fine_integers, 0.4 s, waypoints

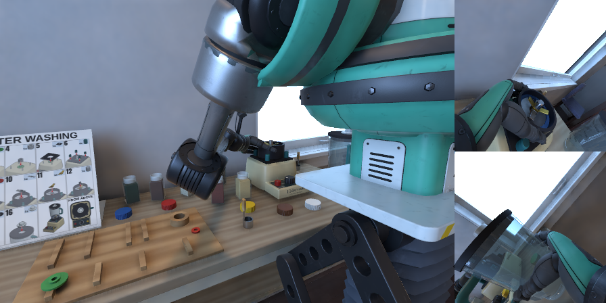R 351 -351 93, 56 83 -3, 83 -56 0, 96, tips 14 -18 121, 20 113 120, 3 112 122, -13 111 119, -29 103 103. L 525 -106 144, -22 -90 -37, -97 23 2, 96, tips 14 10 123, 20 -102 125, 4 -102 126, -13 -100 123, -28 -103 103. Base. Camera -214 372 343, 90 -37 -24, -38 -92 -3
35070,-35087,9289,-16578,-8795,-16073,9600,1417,-1765,12057,2044,11310,11975,329,11245,12160,-1287,11109,11948,-2892,10322,10277,52503,-10582,14426,12797,-16020,8498,9600,1446,983,12349,2036,-10175,12500,360,-10158,12570,-1271,-9968,12250,-2780,-10272,10316,0,0,0

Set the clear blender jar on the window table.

35003,-35020,8772,-16567,-8775,-16080,9590,1417,1436,12457,2099,8961,12561,453,9912,12357,-1189,10155,12221,-2896,9773,10547,52418,-10592,14537,12787,-16004,8508,8175,1634,-3612,12447,2038,-7991,12804,442,-8526,12634,-1171,-9056,12362,-2877,-10359,10321,-1,-5,-1
